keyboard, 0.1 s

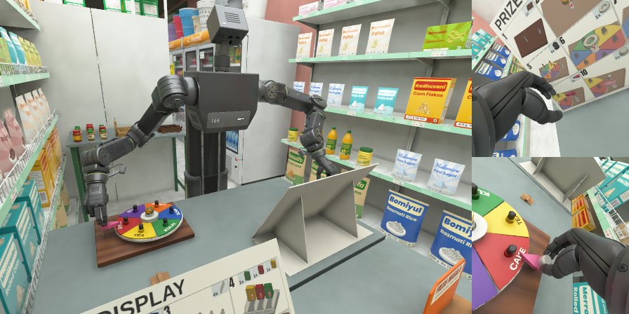R -413 453 672, 0 100 0, 35 0 -94, 16, tips 12 24 105, 20 52 106, 6 53 106, -8 35 49, -18 34 44. L 384 418 909, 0 100 0, -71 0 70, 31, tips 13 -17 105, 20 -61 106, 6 -61 106, -9 -34 56, -18 -33 50. Base. Camera 540, 1 32 95, 100 -3 0

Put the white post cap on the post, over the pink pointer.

R> x15 L> x1
